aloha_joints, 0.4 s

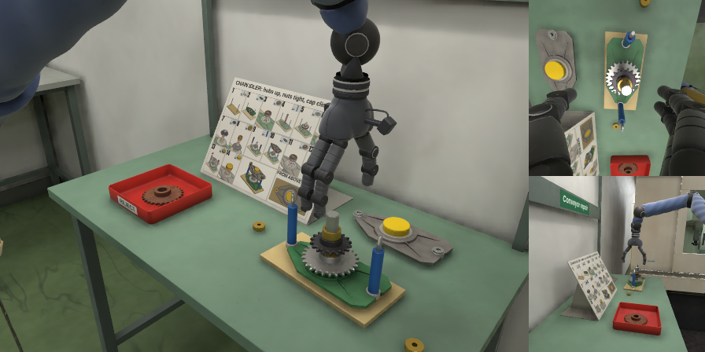R joints 43 132 -57 119 -70 23 -48, 241 -808 191, 0 0 -100, -73 68 0, 136, tips 0 -80 177, 15 78 178, -15 78 179. Torso joints 589. Base. Camera -477 -731 562, 90 8 -44, 9 -100 0
[0.751, 2.304, -1.003, 2.070, -1.224, 0.393, -0.833, 0.89, 0.000, -0.080, 0.177, 0.015, 0.078, 0.178, -0.015, 0.078, 0.179, 0.589, 0.000, 0.000, 0.000]

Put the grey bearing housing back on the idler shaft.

[0.639, 2.204, -0.931, 1.866, -1.244, 0.414, -0.919, 0.88, 0.000, -0.077, 0.178, 0.015, 0.076, 0.179, -0.015, 0.076, 0.179, 0.589, 0.000, 0.000, -0.001]
